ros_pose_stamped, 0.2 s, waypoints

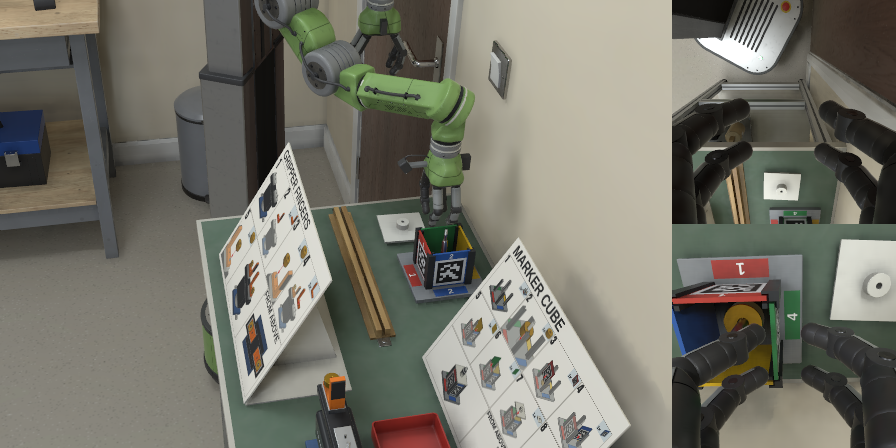R 459 -385 925, 0 0 -100, -49 87 0, 25, tips 19 -21 147, 18 21 147, -18 21 147, -18 -21 146. L 227 -37 1041, 0 0 -100, 88 47 0, 49, tips 18 33 146, 18 -33 146, -18 -33 146, -18 33 146. Base. Camera 697 -1882 2025, -23 76 -60, 95 30 2
right_pose: {position: {x: 0.4592, y: -0.3854, z: 0.9247}, orientation: {x: 0.253, y: -0.967, z: 0.001, w: 0.001}}
right_gripper: {position: 0.0254}
right_thumb: {thumb_x: 0.0187, thumb_y: -0.0208, thumb_z: 0.1465}
right_index: {index_x: 0.0184, index_y: 0.0205, index_z: 0.1467}
right_middle: {middle_x: -0.0184, middle_y: 0.0211, middle_z: 0.1468}
right_ring: {ring_x: -0.0184, ring_y: -0.0208, ring_z: 0.1463}
left_pose: {position: {x: 0.2274, y: -0.0370, z: 1.0412}, orientation: {x: -0.515, y: -0.857, z: 0.000, w: 0.001}}
left_gripper: {position: 0.0494}
left_thumb: {thumb_x: 0.0184, thumb_y: 0.0326, thumb_z: 0.1464}
left_index: {index_x: 0.0184, index_y: -0.0328, index_z: 0.1464}
left_middle: {middle_x: -0.0184, middle_y: -0.0328, middle_z: 0.1464}
left_ring: {ring_x: -0.0184, ring_y: 0.0328, ring_z: 0.1464}
base: {forward: 0.0000, left: 0.0000, turn_left: 0.000}

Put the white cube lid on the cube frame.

right_pose: {position: {x: 0.4439, y: -0.3710, z: 0.9307}, orientation: {x: 0.250, y: -0.968, z: 0.001, w: 0.002}}
right_thumb: {thumb_x: 0.0187, thumb_y: -0.0212, thumb_z: 0.1467}
right_index: {index_x: 0.0184, index_y: 0.0207, index_z: 0.1468}
right_middle: {middle_x: -0.0184, middle_y: 0.0213, middle_z: 0.1469}
right_ring: {ring_x: -0.0184, ring_y: -0.0212, ring_z: 0.1464}
left_pose: {position: {x: 0.2271, y: -0.0367, z: 1.0413}, orientation: {x: -0.515, y: -0.857, z: 0.000, w: 0.000}}
left_gripper: {position: 0.0493}
left_thumb: {thumb_x: 0.0184, thumb_y: 0.0327, thumb_z: 0.1464}
left_index: {index_x: 0.0184, index_y: -0.0331, index_z: 0.1464}
left_middle: {middle_x: -0.0184, middle_y: -0.0331, middle_z: 0.1464}
left_ring: {ring_x: -0.0184, ring_y: 0.0331, ring_z: 0.1464}
